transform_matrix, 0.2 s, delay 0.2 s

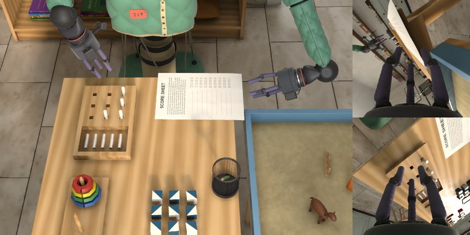R 524 -135 118, 0 34 -94, 0 94 34, 36. L 539 370 27, 1 -93 -38, 0 38 -93, 48. Camera 1702 172 1357, -62 -4 -79, -2 100 -3
right matrix: -1.000 -0.001 0.004 0.524 0.000 0.940 0.341 -0.135 -0.004 0.341 -0.940 0.118; gripper: 0.036
left matrix: -1.000 0.003 0.009 0.539 -0.007 0.376 -0.926 0.370 -0.006 -0.926 -0.376 0.027; gripper: 0.048

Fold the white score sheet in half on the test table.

right matrix: -1.000 -0.001 0.003 0.524 0.000 0.940 0.342 -0.135 -0.003 0.342 -0.940 0.117
left matrix: -1.000 -0.001 -0.002 0.541 0.002 0.277 -0.961 0.334 0.001 -0.961 -0.277 0.010
